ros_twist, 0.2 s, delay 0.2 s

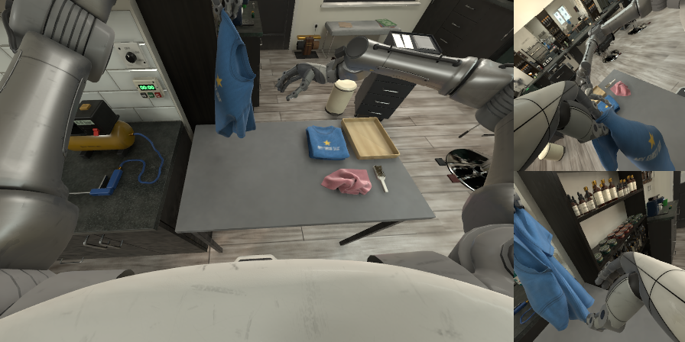R 696 -134 317, -28 77 -57, 94 34 0, 54, tips 13 15 134, 24 86 135, 6 86 135, -12 86 131. L 701 47 523, 0 0 -100, 26 97 0, 0, tips 17 -44 135, 24 -56 136, 8 -55 136, -11 -52 132. Base. Camera 128 -5 680, 54 -3 -84, -5 -100 0

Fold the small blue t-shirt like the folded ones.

right_twist: {linear: {x: 0.000, y: 0.000, z: 0.000}, angular: {x: 0.00, y: 0.00, z: 0.00}}
right_gripper: {position: 0.054}
right_thumb: {thumb_x: 0.000, thumb_y: 0.000, thumb_z: 0.000}
right_index: {index_x: 0.000, index_y: 0.000, index_z: 0.000}
right_middle: {middle_x: 0.000, middle_y: 0.000, middle_z: 0.000}
right_ring: {ring_x: 0.000, ring_y: 0.000, ring_z: 0.000}
left_twist: {linear: {x: 0.000, y: 0.000, z: 0.000}, angular: {x: 0.00, y: 0.00, z: 0.00}}
left_gripper: {position: 0.000}
left_thumb: {thumb_x: 0.000, thumb_y: 0.000, thumb_z: 0.000}
left_index: {index_x: 0.000, index_y: 0.000, index_z: 0.000}
left_middle: {middle_x: 0.000, middle_y: 0.000, middle_z: 0.000}
left_ring: {ring_x: 0.000, ring_y: 0.000, ring_z: 0.000}
cmd_vel: {linear: {x: 0.000, y: 0.000}, angular: {z: 0.00}}
